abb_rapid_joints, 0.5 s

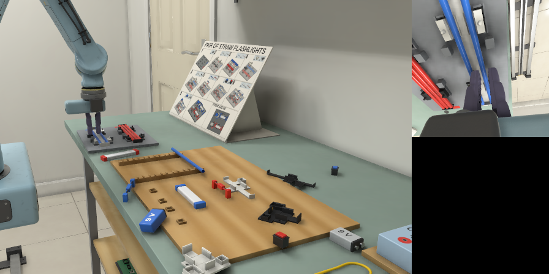R joints -65 41 -28 122 35 31 87, 373 288 36, 0 0 -100, -100 3 0, 11. Torso joints 526. Base. Camera 154 -877 333, 42 87 -27, 90 -44 0
MoveAbsJ [-64.6,40.6,-28.5,122.4,34.8,31.1,86.6], vmax, fine, tool0;
g_MoveTo 11.3;
Set_torso [526.3];
Set_base [0.0,0.0,0.0];

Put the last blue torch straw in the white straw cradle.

MoveAbsJ [-57.1,36.0,-30.6,125.1,30.4,32.7,79.6], vmax, fine, tool0;
